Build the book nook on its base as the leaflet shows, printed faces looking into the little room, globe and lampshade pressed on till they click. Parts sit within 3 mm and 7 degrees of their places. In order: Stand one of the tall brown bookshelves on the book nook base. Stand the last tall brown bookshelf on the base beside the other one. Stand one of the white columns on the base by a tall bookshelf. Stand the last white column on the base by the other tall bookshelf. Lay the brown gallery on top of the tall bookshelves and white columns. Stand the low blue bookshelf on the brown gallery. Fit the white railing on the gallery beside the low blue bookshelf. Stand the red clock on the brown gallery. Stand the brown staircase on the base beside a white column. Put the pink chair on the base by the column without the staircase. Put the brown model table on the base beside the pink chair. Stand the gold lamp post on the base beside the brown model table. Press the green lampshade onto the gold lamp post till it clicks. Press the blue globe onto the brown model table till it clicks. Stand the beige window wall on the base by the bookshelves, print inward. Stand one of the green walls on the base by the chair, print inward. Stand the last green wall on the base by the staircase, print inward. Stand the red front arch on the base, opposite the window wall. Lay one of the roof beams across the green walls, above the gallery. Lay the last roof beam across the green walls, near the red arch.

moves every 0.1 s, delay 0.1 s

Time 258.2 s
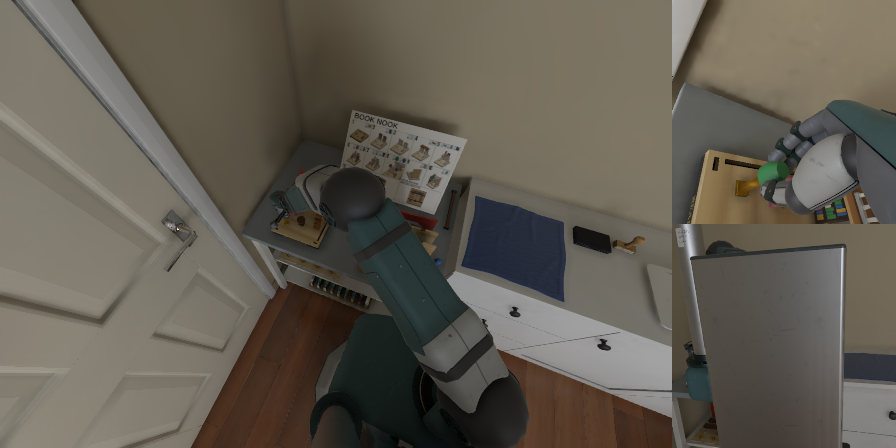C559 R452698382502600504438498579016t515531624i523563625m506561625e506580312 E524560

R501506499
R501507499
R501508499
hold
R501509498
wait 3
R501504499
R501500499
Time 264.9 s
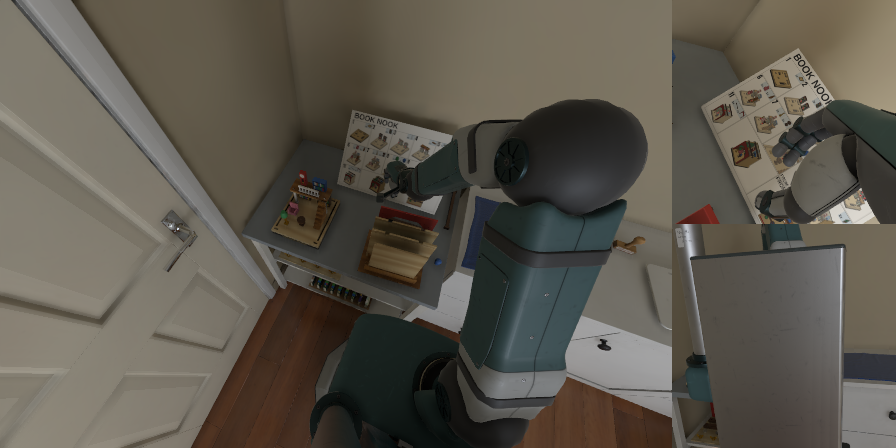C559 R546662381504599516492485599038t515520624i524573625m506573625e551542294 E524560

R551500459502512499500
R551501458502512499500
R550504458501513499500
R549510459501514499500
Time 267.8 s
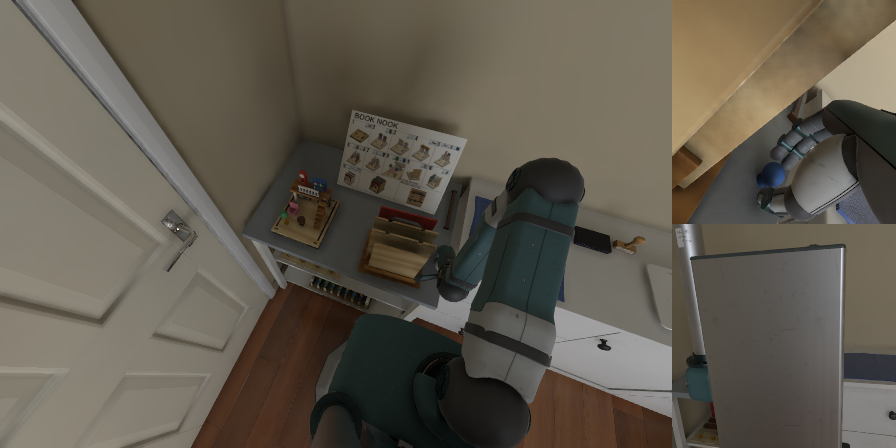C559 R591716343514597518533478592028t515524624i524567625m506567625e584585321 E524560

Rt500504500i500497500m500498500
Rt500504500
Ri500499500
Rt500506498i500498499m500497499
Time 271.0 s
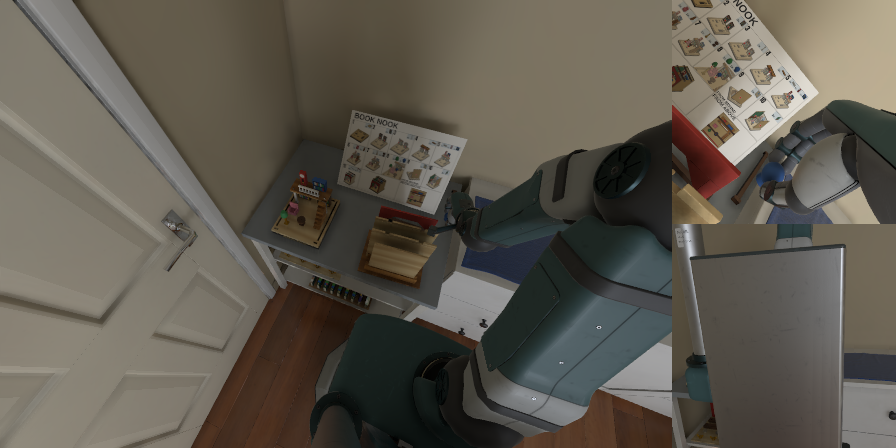C559 R581660358512597521521477595018t515530625i524563626m506563625e563536284 E524560

R466498551500490501500
R465500552500491500500
R464501551501491500500
R463501550501491500500
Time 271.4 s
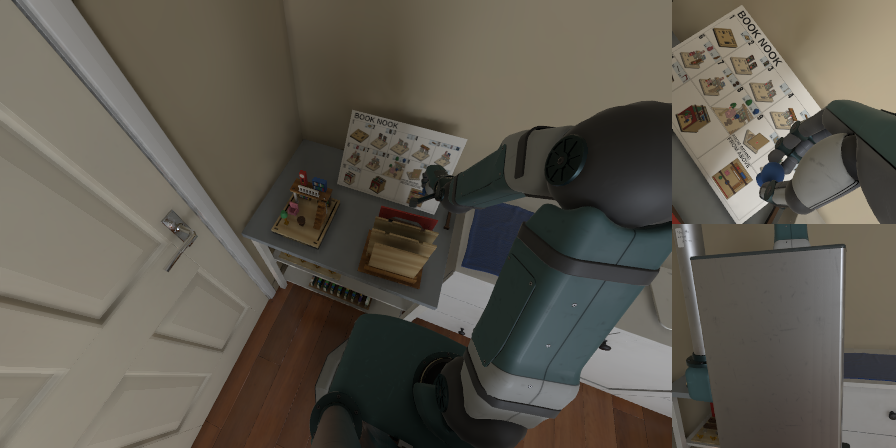C559 R567659380509597521506478597018t515530625i524563626m506563625e558540291 E524560

R459501547501491500500
R454501542501491501500
R449501533501491501500
R444501523501490500500
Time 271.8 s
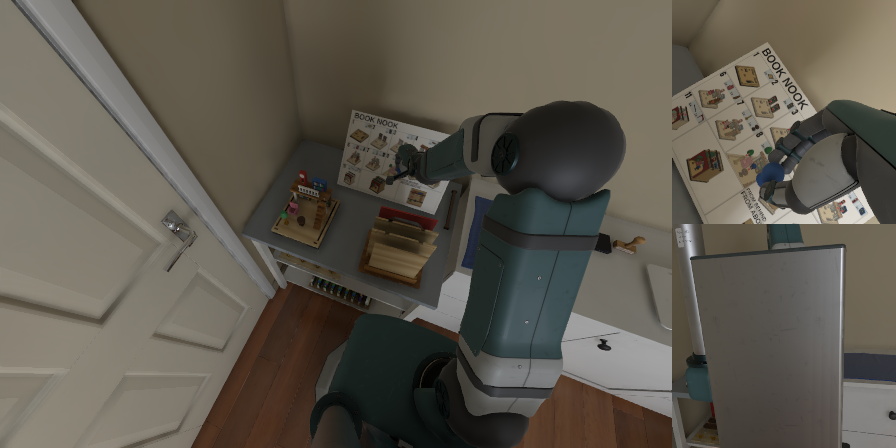C559 R549659400506597523493478597018t515530625i524563626m506563625e553547301 E524560

R440501511501489500500
R438501501501489501500
R439500491501489501500
R440501483501489501500
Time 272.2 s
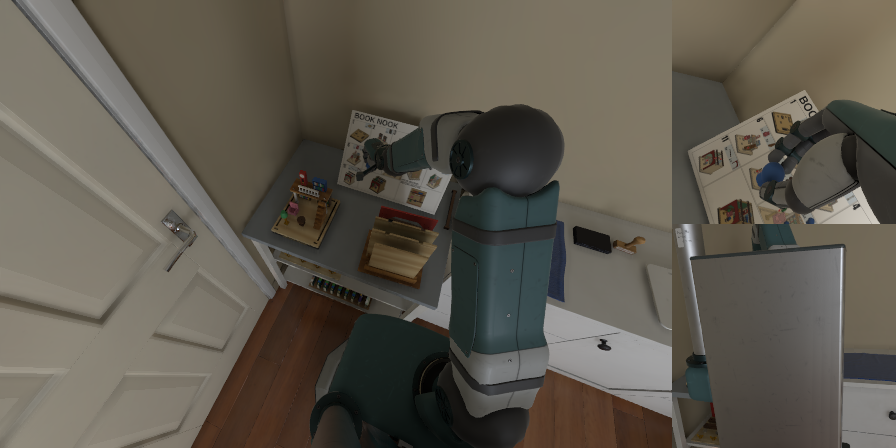C559 R524659403502597524478477595018t515530625i524563626m506563625e544550305 E524560

R442501478501489501500
R442500476500489500500
R442500475500489500500
R443502475500489501500
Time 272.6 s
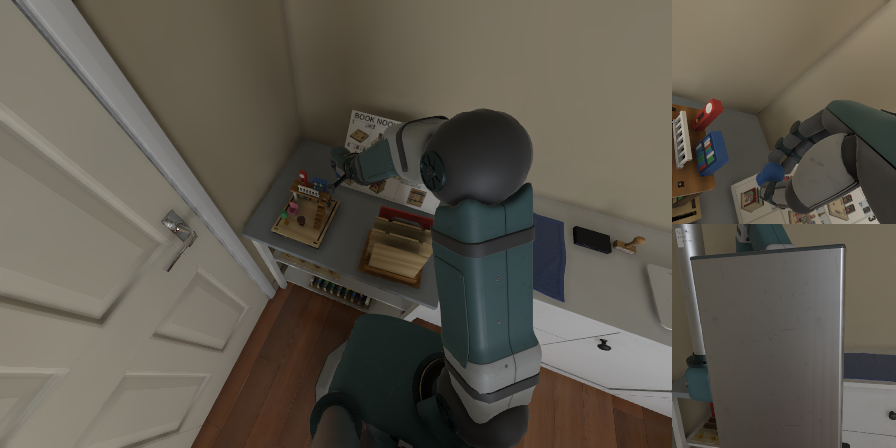C559 R499659394498597525462476590018t515530625i524563626m506563625e535549301 E524560

R444509476500489501500
R448519477500490500500
R457534481500492500500
R467547485500494501500
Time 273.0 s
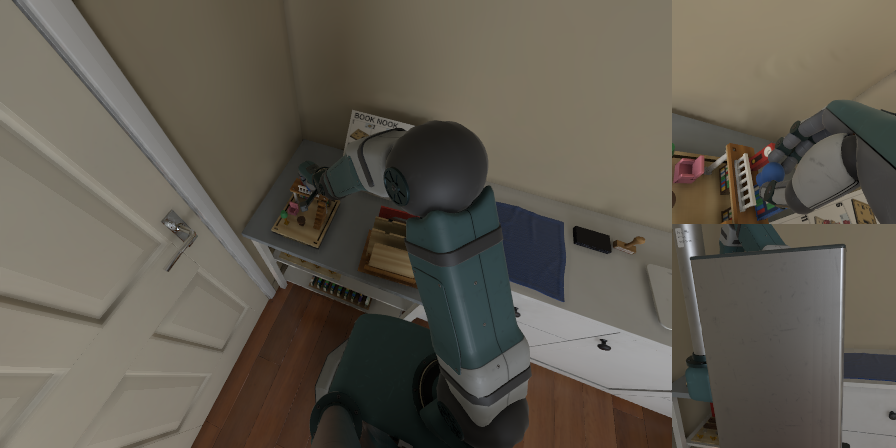C559 R477665384494597524449476582018t515530625i524563626m506563625e525551300 E524560

R478553490500496501500
R486553494
R492546496500499500500
R497537498500499500500
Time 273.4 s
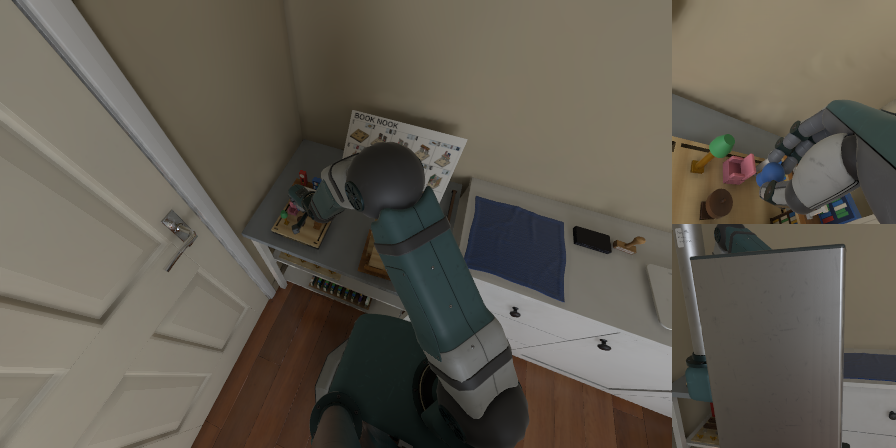C559 R468688381492597523444476580018t515530625i524563626m506563625e515565308 E524560

R499526499
R500519499
R500510500
hold
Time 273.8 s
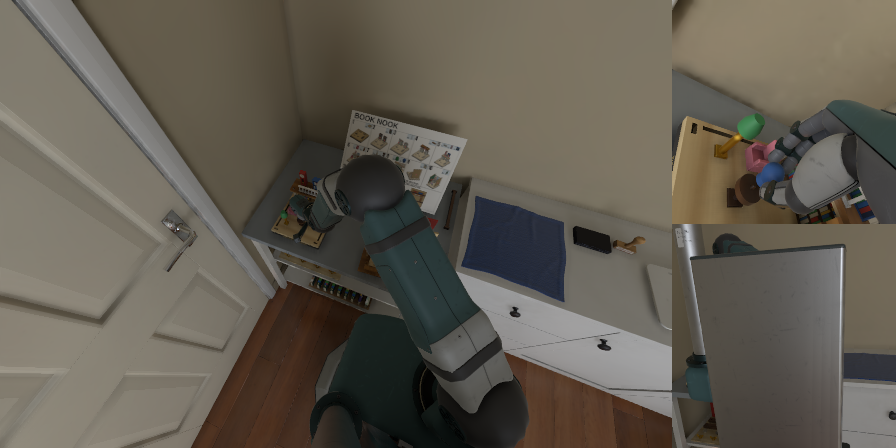C559 R468698380492597523444477579018t515530625i524563626m506563625e512575313 E524560

hold
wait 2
R501502500
R501504500
R500505501
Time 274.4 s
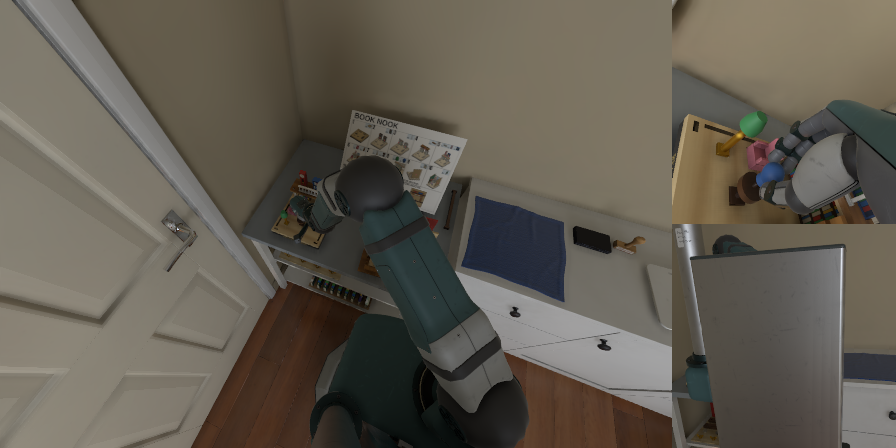C559 R468699380492597523444476579018t515530625i524563626m506563625e512576313 E524560

R500504501
R500504500
R500504500
hold
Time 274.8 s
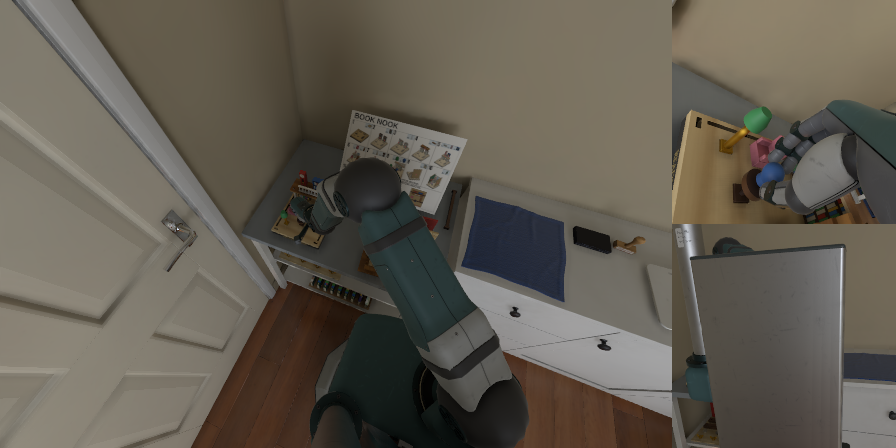C559 R468701381492597523444476579018t515530625i524563626m506563625e511578314 E524560

hold
R501500499
hold
hold
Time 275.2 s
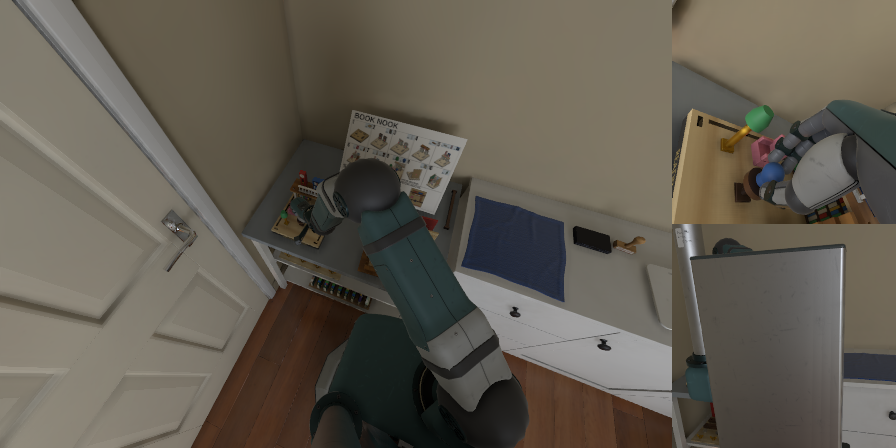C559 R468702380492597523444476579018t515530625i524563626m506563625e511578314 E524560

Rt501503499m500499500
R500501500t501507498i499496499m500497499
R500502500t501508498
R500503500i499495499m500497499
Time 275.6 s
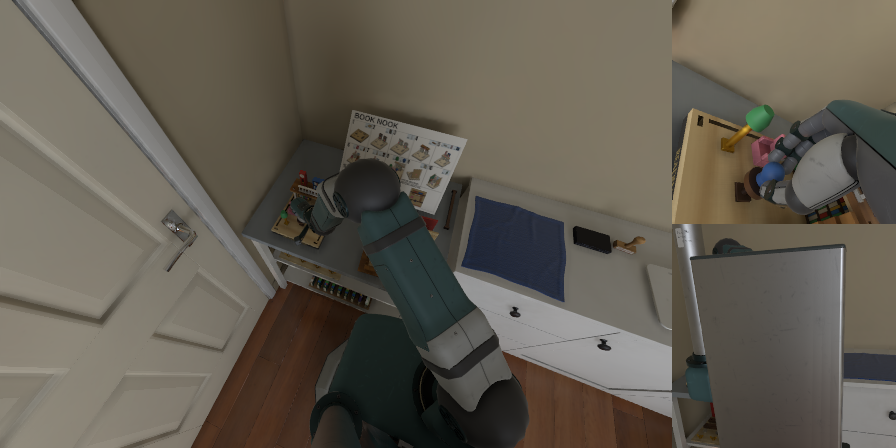C559 R468702380492597523444476579016t515531624i524563625m506562625e511578314 E524560

R500503500t501509498i499494499m500496499
R500504500t501510497i499493498
Rt501511497m500495499
R501503500500500500500t502513496i499492497m499495498
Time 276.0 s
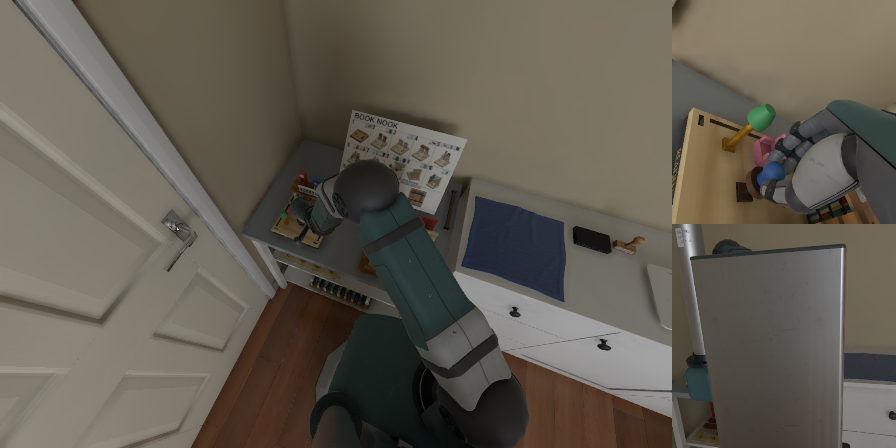C559 R467703381492597524444476579015t515532624i524562626m507561625e511579315 E524560

R501503500t502515495
hold
Rt502515495i498491497m500495498
R500504500t502515495i498490497m500494498
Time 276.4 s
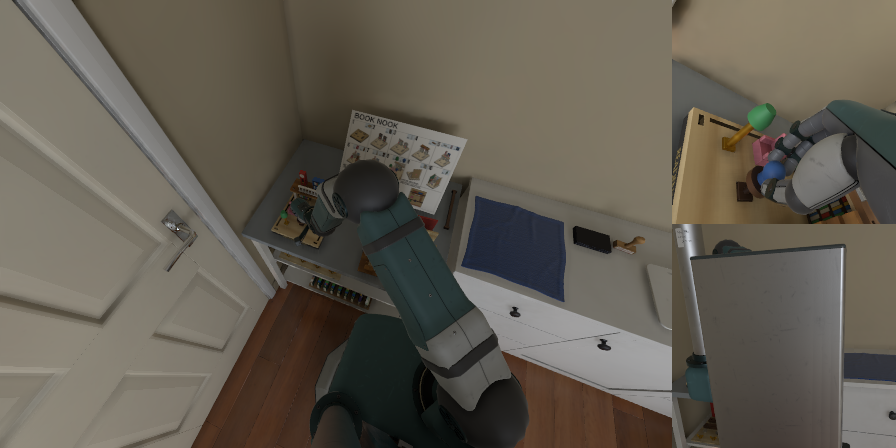C559 R467703381492597524444476579014t515533624i524563625m506561624e511579314 E524560

R501506500
R501507499i498489497
R501508499
hold
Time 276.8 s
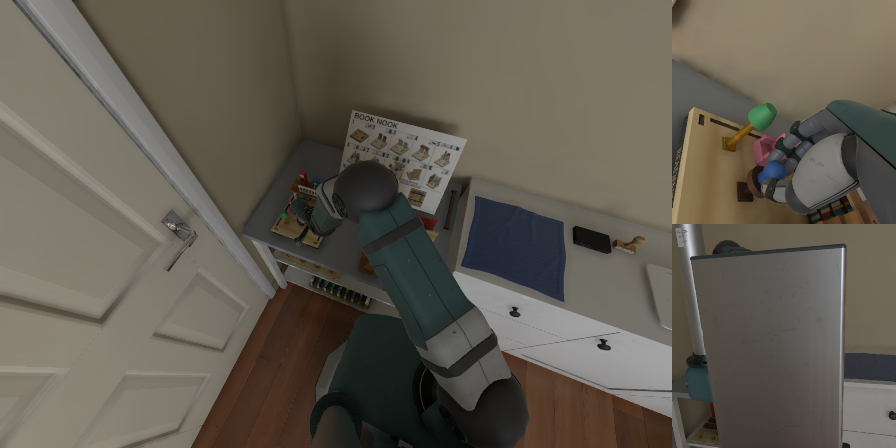C559 R467703381491597524444475579014t515533624i524563625m506561624e511580315 E524560

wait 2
R501505500t501513496i498491497m500495498
R501502500t501511497
R501501500t501510497i499492498m500496499
R501499500t501510497m500497499
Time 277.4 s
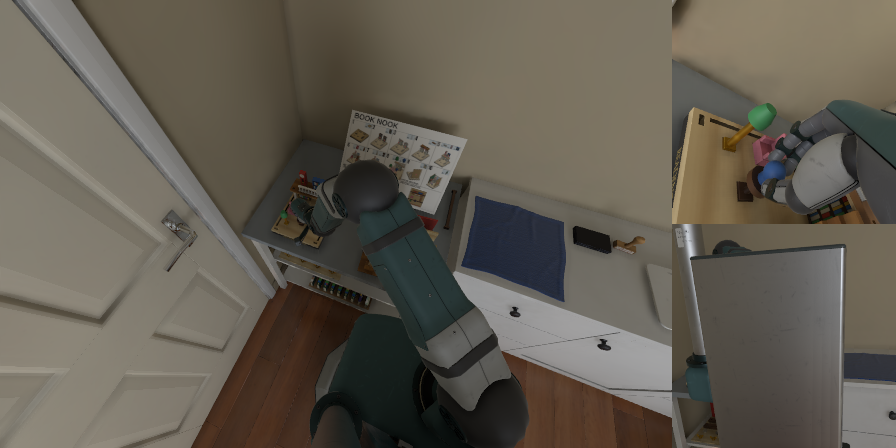C559 R467703381492597524444475579014t515533624i524563625m506561624e511579315 E524560

Rt501510497
Rt501509497
hold
hold
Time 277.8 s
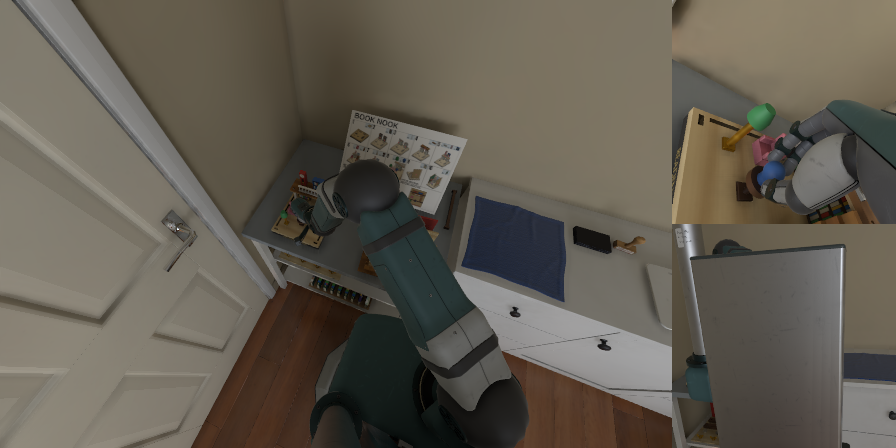C559 R468702381492597524444476579015t515532624i524563625m506561625e511579314 E524560

R500498500
R500496500t501509498i498493498m500498499
R500495500
R501496500
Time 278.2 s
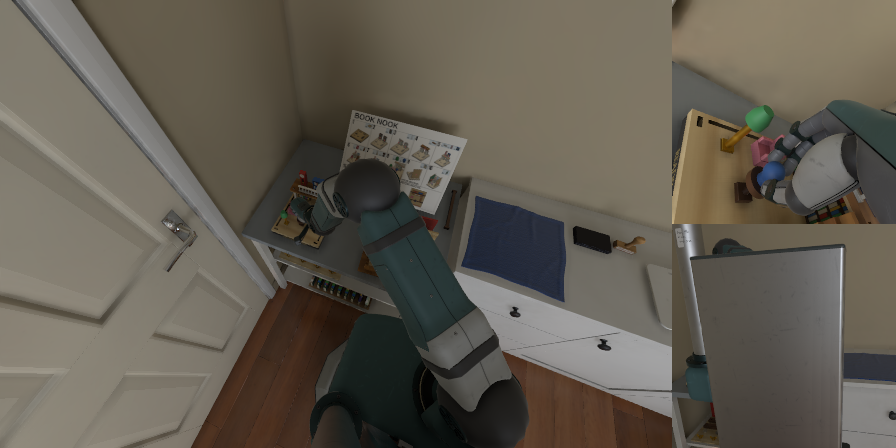C559 R468702380492597524444476579015t515532624i524563625m506561625e511578314 E524560

R500497500
hold
hold
hold
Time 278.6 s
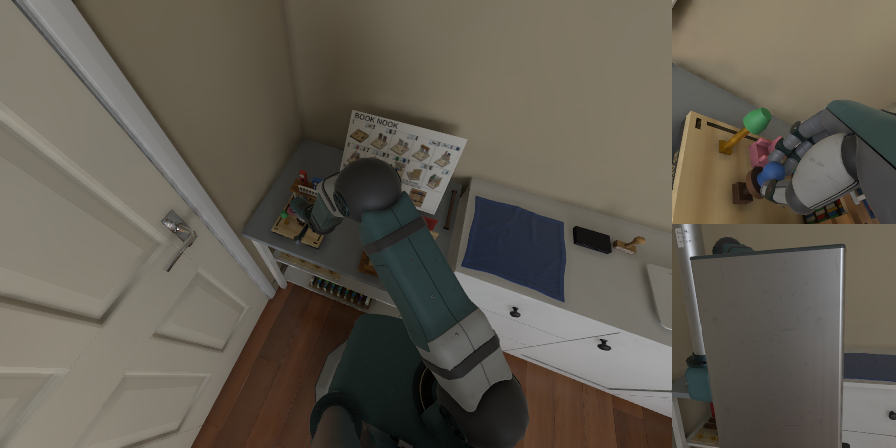C559 R468701380492597524444476579015t515532624i524563625m506561625e511577314 E524560

hold
R501502500
R501504500
R500506500
R500506500
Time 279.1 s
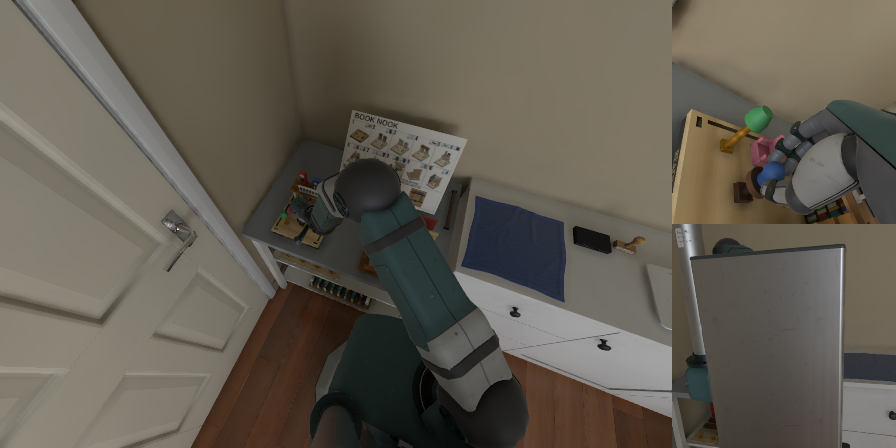C559 R468702381492597524444476579015t515532624i524563625m506561625e511578314 E524560

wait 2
Rt501507498i499495498m500499500
Rt500502500i500498500
Rt500499500i500501500m500501500
Rt500497500i500503500m500503500
